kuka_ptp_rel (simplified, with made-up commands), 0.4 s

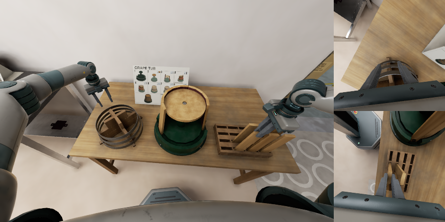R joints 65 89 -77 131 81 -81 -38, 379 -464 255, 0 0 -100, 99 -15 0, 14. L joints 78 34 -97 53 -88 75 52, 742 364 144, -4 -3 -100, 55 -84 0, 60. Torso joints 787. Base. Head -5 52. Camera 131 -8 786, 62 -5 -79, -8 -100 0

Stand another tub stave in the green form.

R: PTP_REL {A1 4.11, A2 -2.29, A3 5.37, A4 2.78, A5 5.84, A6 -7.64, A7 4.48}
R: GRIP(0.3)
L: PTP_REL {A1 -0.02, A2 -0.10, A3 0.01, A4 -0.20, A5 0.03, A6 0.03, A7 -0.10}
